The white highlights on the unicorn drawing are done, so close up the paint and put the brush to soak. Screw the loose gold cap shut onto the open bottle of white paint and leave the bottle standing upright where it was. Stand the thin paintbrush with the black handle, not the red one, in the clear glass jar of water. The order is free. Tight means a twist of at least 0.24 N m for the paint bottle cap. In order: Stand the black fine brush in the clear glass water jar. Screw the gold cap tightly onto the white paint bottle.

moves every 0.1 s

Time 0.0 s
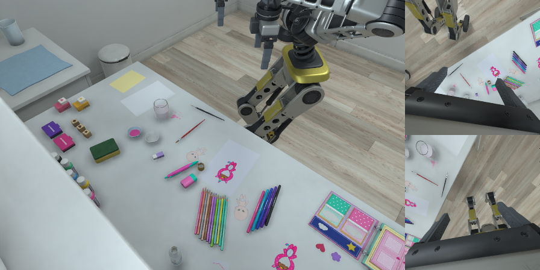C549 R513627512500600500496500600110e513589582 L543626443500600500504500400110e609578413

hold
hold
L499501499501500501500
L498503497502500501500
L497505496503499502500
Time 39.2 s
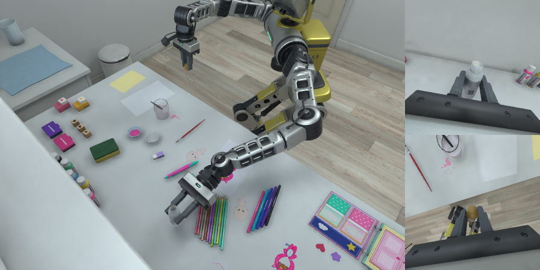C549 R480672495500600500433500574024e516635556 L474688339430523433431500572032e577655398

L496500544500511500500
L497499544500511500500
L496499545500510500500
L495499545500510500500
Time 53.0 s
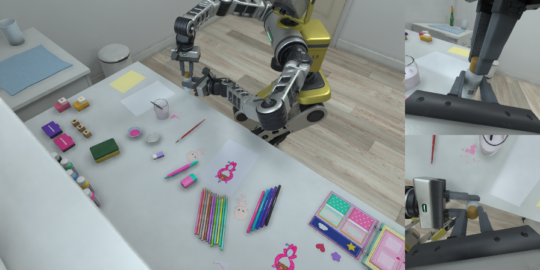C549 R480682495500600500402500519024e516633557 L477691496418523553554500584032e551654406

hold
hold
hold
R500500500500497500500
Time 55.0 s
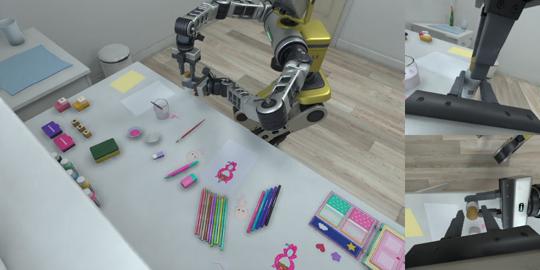C549 R480682495500600500591500458040e514638557 L477691496418523553554500584032e551654406

R500500500500447500500
R500500500500447500500
R501500500500447500500
R501500500500447500500
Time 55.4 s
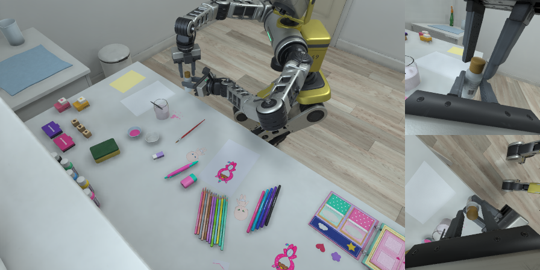C549 R480682495500600500593500536040e514638557 L477691496418523553554500584032e551654406

R500500500500447500500
R500500500500451500500
R500500500500469500500
hold
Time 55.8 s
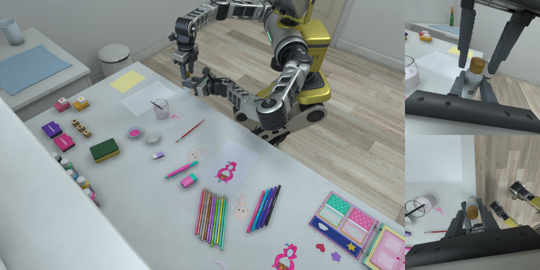C549 R480682495500600500552500585040e514639557 L477691496418523553554500584032e551654406

hold
hold
R500500500500500500493
hold
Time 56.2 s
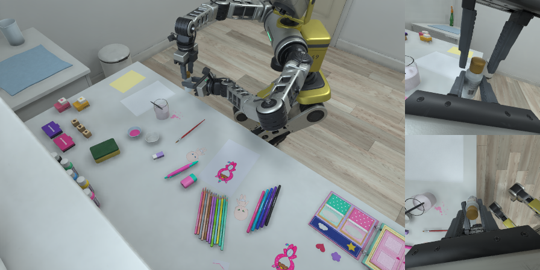C549 R480682495500600500551500586033e514639557 L477691496418523553554500584032e551654406

hold
R500500500500500500493
hold
R500500500500500500493
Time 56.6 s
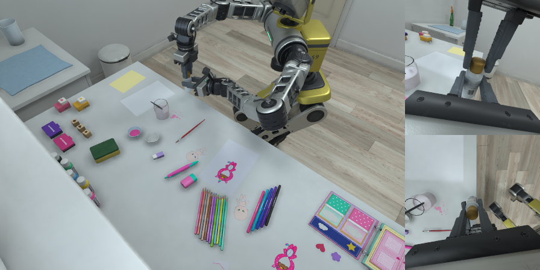C549 R480682495500600500551500586025e514639557 L477691496418523553554500584032e551654406

hold
hold
hold
R500500500500500500493
R500500500500500500504
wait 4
R500500500500514500500
R500500500500528500500
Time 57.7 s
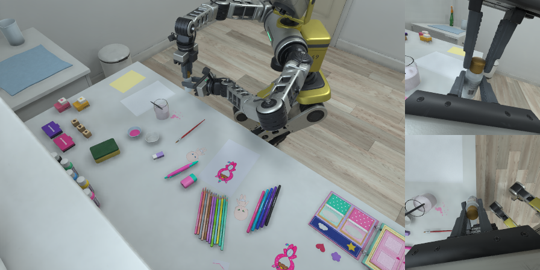C549 R480682495500600500553500585024e514639557 L477691496418523553554500584032e551654406

R500500500500532500500
R500500500500532500500
R500500500500532500500
R500500500500530500500
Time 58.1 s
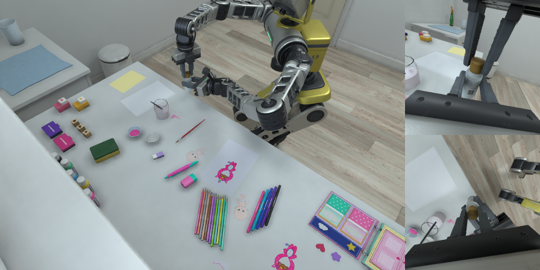C549 R480682495500600500589500546024e514639557 L477691496418523553554500584032e551653406

R500500500500519500500
R500500500500507500500
hold
hold
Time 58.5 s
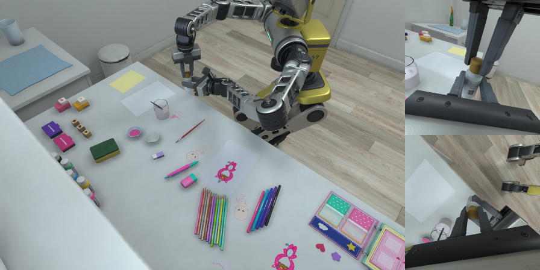C549 R480682495500600500595500530024e514638557 L477691496418523553554500584032e551653406

R500500500500513500500
R500500500500527500500
R500500500500532500500
R500500500500533500500
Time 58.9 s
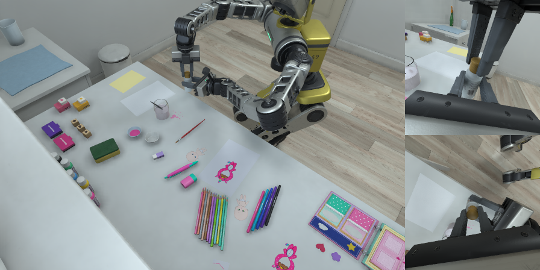C549 R480682495500600500600500499024e514638557 L477691496418523553554500584032e551653406

R500500500500533500500
R500500500500530500500
R500500500500519500500
hold
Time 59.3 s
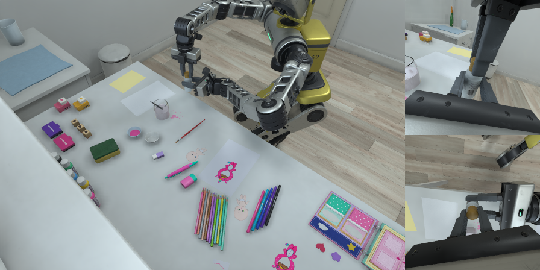C549 R480682495500600500592500460024e514638557 L477691496418523553554500584032e551654406

hold
hold
R500500500500513500500
R500500500500527500500
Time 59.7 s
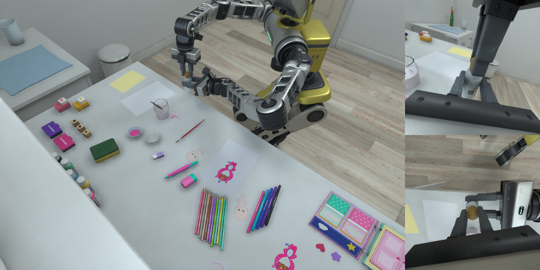C549 R480682495500600500587500451024e515638557 L477691496418523553554500584032e551654406

R500500500500532500500
R500500499500532500500
R500500499500533500500
R501500500500531501500
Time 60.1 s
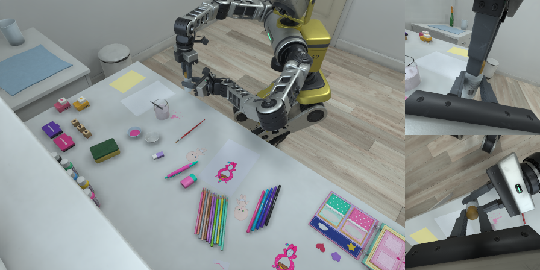C549 R480682494501600500554500416024e515637557 L477691496418523553554500584032e551654406

R501500500500519501500
hold
hold
R500500500500513500500
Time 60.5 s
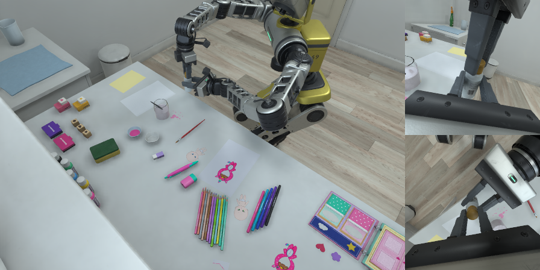C549 R480682495500600500539500408024e515637557 L477691496418523553554500584032e552654406

R500500499500527500500
R500500500500532500500
R500500500499532500500
R500500500500533500500
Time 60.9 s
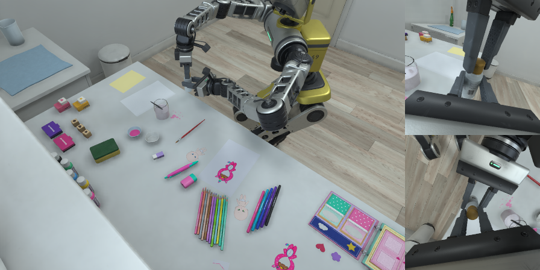C549 R480682495500600500497500400024e515636557 L477691496418523553554500584032e552654406

R500500500500531500500
R500500500500519500500
hold
hold
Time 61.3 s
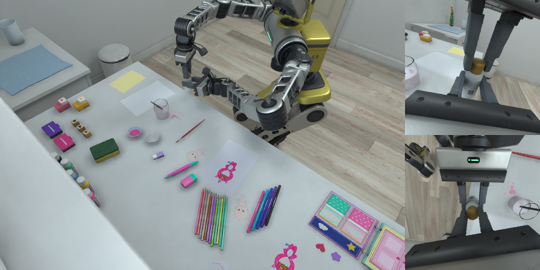C549 R480682495500600500468500405024e515636557 L477691496418523553554500584032e551654406

hold
R500500500500513500500
R500500500500527500500
R500500500500532501500
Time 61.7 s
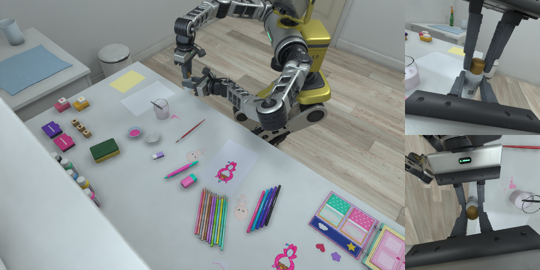C549 R480682495500600500456500410024e515636557 L477691496418523553554500584032e551654406

R500500500500533500500
R500500500500533500500
R500500500500530500500
R500500500500519500500 L500500500500499500500
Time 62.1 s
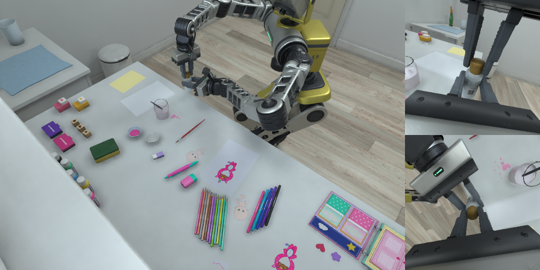C549 R480682495500600500416500445025e515635557 L477691496419523553555500584032e552654406

R500500500500508500500
hold
hold
R500500500500504500490
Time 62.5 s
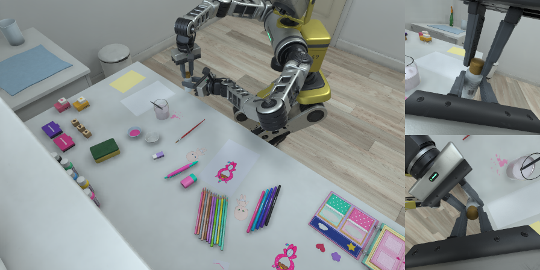C549 R480682495500600500413500451024e515635557 L477691496418523553554500584032e551654406

R500500500500508500500
R500500500500510500500
R500500499500510500500 L499500500500498500500
R500499499500507500500
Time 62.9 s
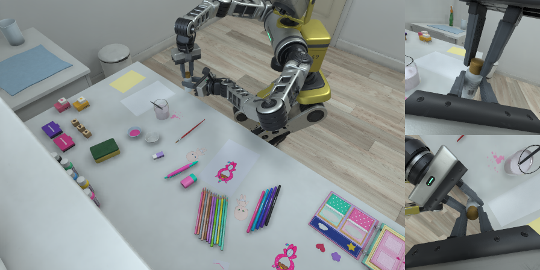C549 R480682495500600500408500461024e515635557 L477691496418523553554500584032e551654406

hold
hold
R500500500
hold
R500500500500504500500
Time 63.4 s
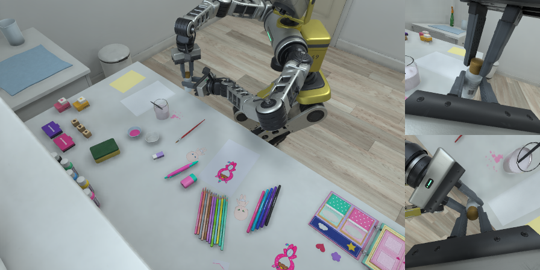C549 R480682495500600500407500463024e515635557 L477691497418523552554500584032e551654406

R500500500500510500500
R500500500500513500500 L500500499
R500500500500514500500
R500500500500512500500
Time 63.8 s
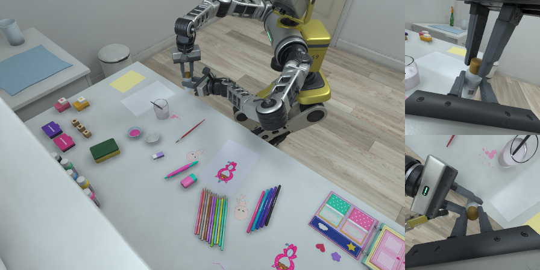C549 R480683494500600500402500478024e515635557 L477691496418523553554500584032e551654406

hold
hold
hold
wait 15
R500500500500502500521
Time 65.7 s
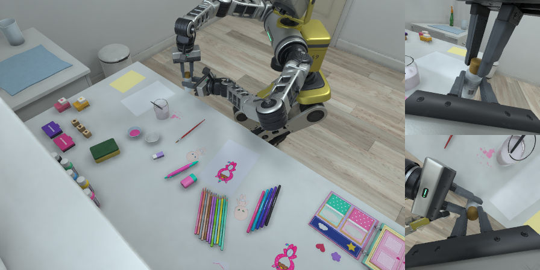C549 R480683494500600500402500483024e515635557 L477691496418523553554500584032e551654406

hold
hold
hold
R500498500500500500510
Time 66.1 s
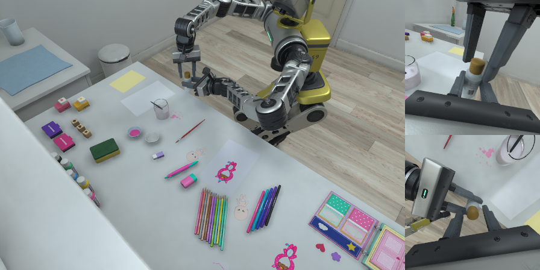C549 R480682494500600500401500484055e515635557 L477691496417523552553500585032e551654407

R500494500 L500500501500501500500
R500489500500500500515
R501484502
R503481504
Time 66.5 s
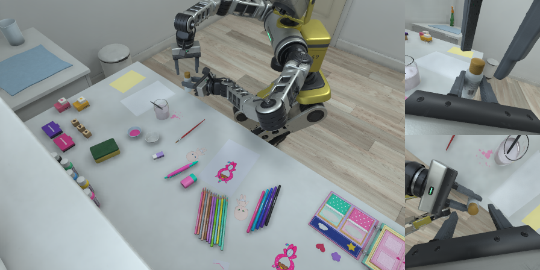C549 R480677495500600500401500484070e516632557 L477691496418523552554500584032e551654407

R504481505
R504483505
R503487505
R502492504
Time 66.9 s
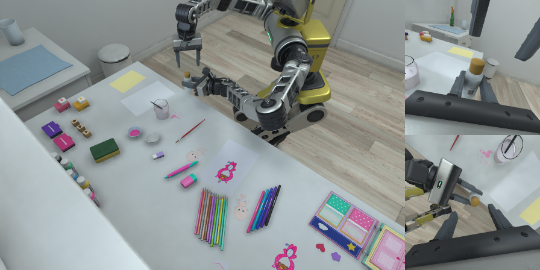C549 R482671497500600500401500484070e517629559 L477691496418523552554500584032e551654407

R501497502
hold
hold
L500499496500499500500
L500499491500498500500
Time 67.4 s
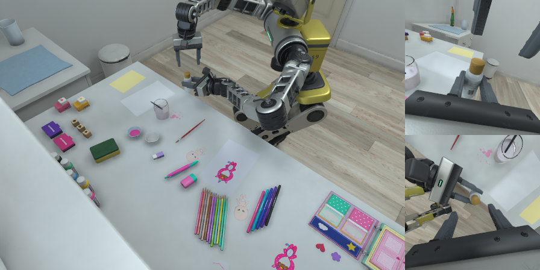C549 R482670497500600500401500484070e517628559 L477691496418523552553500585032e552654406

L499499484500496500500
L498499478500494500500
L497499470500492500500
L497499464500491500500
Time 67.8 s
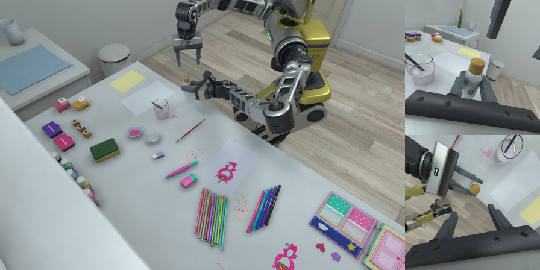C549 R482670497500600500401500484070e517628559 L476690486414523545546500589032e558654403

L496499460500490501500
L495498459500489501500
L495499457500489500500
L496499457500489500500
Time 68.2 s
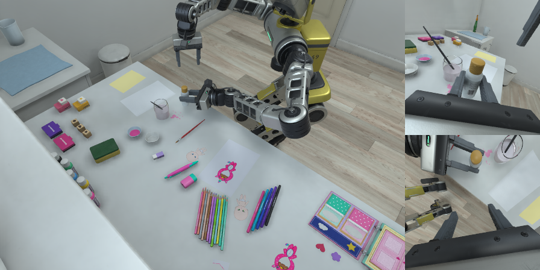C549 R482670497500600500401500484070e517628559 L475690469408523531532500595032e570655399

L497499456500489500500
L498499456500489500500
L497498455500489500500
L497499455500489500500
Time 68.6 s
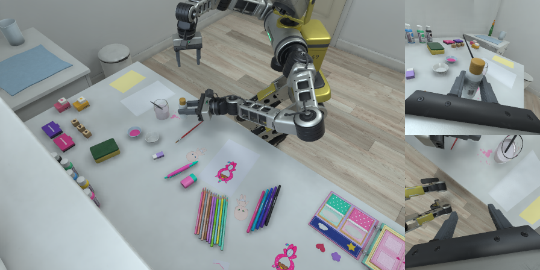C549 R482670497500600500401500484070e517628559 L474690449404523515516500599032e580656398

L497499456500489500500
L498499457500489500500
L498498456500489500500
L498498455500489500500
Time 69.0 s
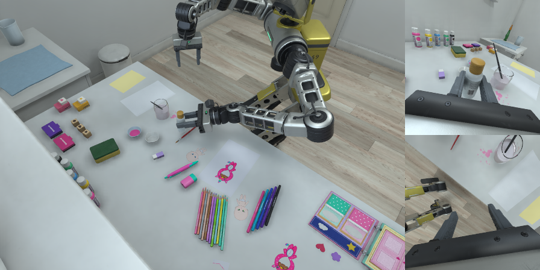C549 R482670497500600500401500484070e517628559 L473689430403523500499500600032e587657398

L497499455500489500500
L497500456500489500500
L497499456500489500500
L497498455500489500500
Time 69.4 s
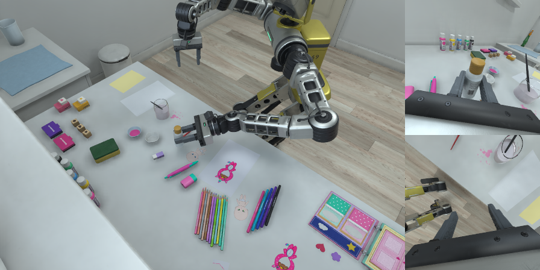C549 R482670497500600500401500484070e517628559 L471689411404523484483500599032e590657398

L498499456500489500500
L498499457500489500500
L498499458500489500500
L499499458500489500500
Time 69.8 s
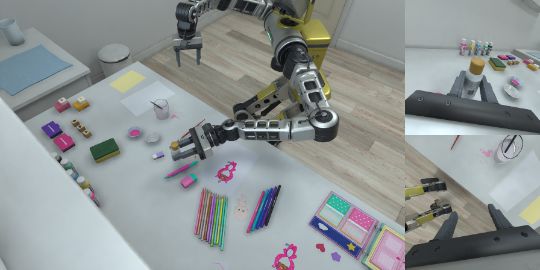C549 R482670497500600500401500484070e517628559 L471688392408523468467500595032e590657398

L500500457499489500500
L501500457499489500500
L503501457500490500500
L504501457500490500500
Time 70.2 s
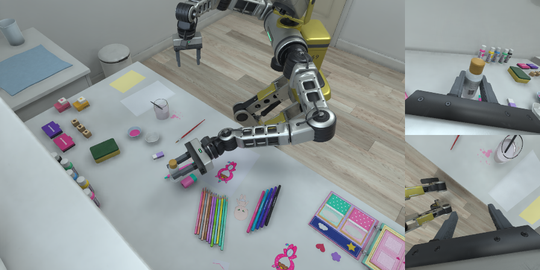C549 R482670497500600500401500484070e517628559 L471689373414523454453500588032e588657398

L504501457500490500500
L504501457500490500500
L505500457500490500500
L504499457500490500500
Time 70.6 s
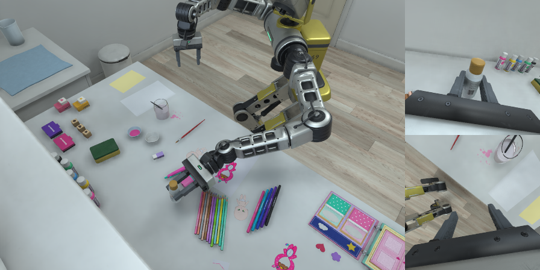C549 R482670497500600500401500484070e517628559 L473689354422523442440500580032e584657398

L504499458500490500500
Re500500499 L505500458500490500500e483496501
L505501458500490500500
L505498455499489500500
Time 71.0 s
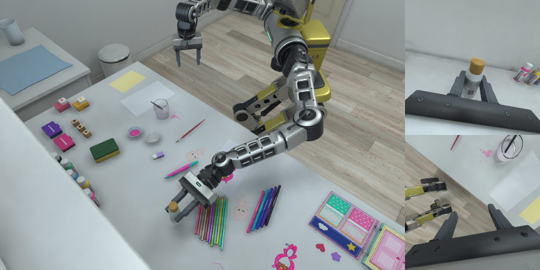C549 R482670497500600500401500484070e517628559 L475689336431523431429500571032e577655398

L505502455500489500500
L504504458500490500500
L503508462500491500500
L502512469500493500500
